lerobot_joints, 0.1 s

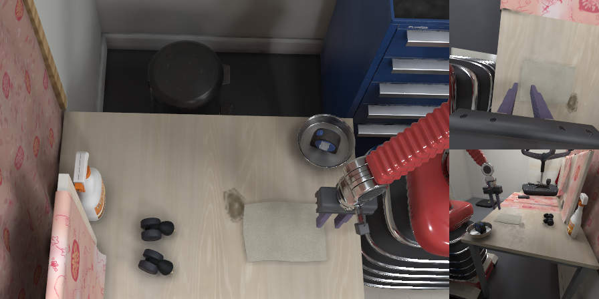R joints -21 9 135 1 29 -72, 396 144 83, 10 5 -99, 99 1 10, 34. Camera 723 661 1800, -4 -38 -93, -100 0 5
{"j1.pos": -20.5, "j2.pos": 9.0, "j3.pos": 134.9, "j4.pos": 1.5, "j5.pos": 29.4, "j6.pos": -71.5, "grip.pos": 26}

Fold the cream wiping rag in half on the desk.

{"j1.pos": -22.3, "j2.pos": 12.6, "j3.pos": 134.5, "j4.pos": -3.9, "j5.pos": 27.4, "j6.pos": -66.3, "grip.pos": 26}
